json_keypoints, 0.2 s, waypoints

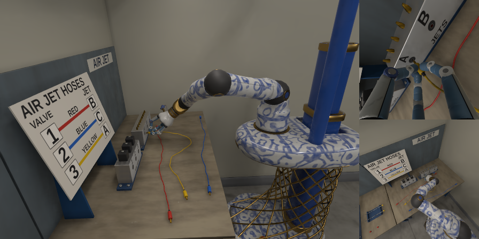R 655 -99 72, 77 0 -64, -64 0 -77, 7, tips 0 -11 145, 13 3 145, -11 3 145. Base. Camera 448 884 572, 5 -91 -41, -100 -3 -6
{"arm": {"points": [563.3, -99.0, 148.7, 664.1, -99.3, 82.1, 646.5, -99.4, 61.2], "thumb": [0.0, -10.6, 145.1], "index": [12.8, 2.6, 145.0], "middle": [-10.9, 2.7, 144.9]}, "base": [0.0, 0.0, 0.000]}

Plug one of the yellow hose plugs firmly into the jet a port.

{"arm": {"points": [573.9, -98.2, 149.4, 671.5, -98.6, 78.8, 658.5, -98.7, 63.6], "thumb": [0.0, -8.7, 144.5], "index": [-5.4, -1.8, 134.7], "middle": [6.6, -0.7, 135.5]}, "base": [0.4, -0.2, 0.000]}
